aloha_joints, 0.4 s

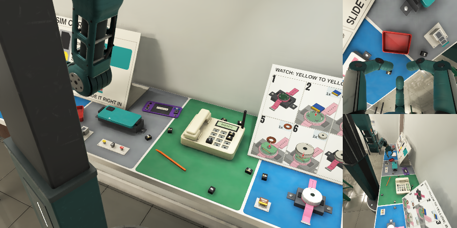R joints -101 10 83 -38 -79 -111, 76 387 75, 1 -1 -100, -83 -55 0, 33, tips 0 -25 137, 21 12 137, -21 12 136. Torso joints 841. Base. Camera -268 -554 734, 55 57 -61, 72 -69 0
[-1.755, 0.172, 1.457, -0.655, -1.373, -1.930, 0.22, 0.000, -0.025, 0.137, 0.021, 0.012, 0.137, -0.021, 0.012, 0.136, 0.841, 0.000, 0.000, 0.000]

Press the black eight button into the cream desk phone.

[-1.800, 0.371, 1.008, -0.662, -1.053, -1.916, 0.22, 0.000, -0.025, 0.137, 0.022, 0.012, 0.137, -0.022, 0.012, 0.136, 0.841, 0.000, 0.000, 0.000]
